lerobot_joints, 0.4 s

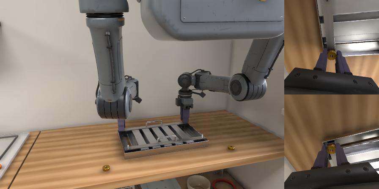R joints 14 -2 -5 76 -54 -91 -30, 473 -139 52, 0 0 -100, -100 2 0, 25. L joints 9 -1 -17 83 48 -93 46, 457 189 51, 0 0 -100, -98 21 0, 26. Torso joints 728. Base. Camera -473 260 458, 95 -18 -26, -19 -98 -3
{"right_j1.pos": 13.9, "right_j2.pos": -1.9, "right_j3.pos": -4.8, "right_j4.pos": 76.3, "right_j5.pos": -54.1, "right_j6.pos": -90.5, "right_j7.pos": -29.7, "right_grip.pos": 27, "left_j1.pos": 8.6, "left_j2.pos": -0.9, "left_j3.pos": -17.1, "left_j4.pos": 83.1, "left_j5.pos": 48.4, "left_j6.pos": -92.6, "left_j7.pos": 46.4, "left_grip.pos": 27, "t1.pos": 727.9, "forward.pos": 0.0, "left.pos": 0.0, "turn_left.pos": 0.0}

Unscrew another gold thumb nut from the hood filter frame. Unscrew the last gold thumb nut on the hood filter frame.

{"right_j1.pos": 17.6, "right_j2.pos": -0.2, "right_j3.pos": -5.4, "right_j4.pos": 72.1, "right_j5.pos": -71.3, "right_j6.pos": -88.2, "right_j7.pos": -67.5, "right_grip.pos": 16, "left_j1.pos": 12.5, "left_j2.pos": -2.8, "left_j3.pos": -18.4, "left_j4.pos": 77.7, "left_j5.pos": 69.7, "left_j6.pos": -91.7, "left_j7.pos": 81.8, "left_grip.pos": 16, "t1.pos": 727.5, "forward.pos": 0.0, "left.pos": 0.2, "turn_left.pos": 0.0}
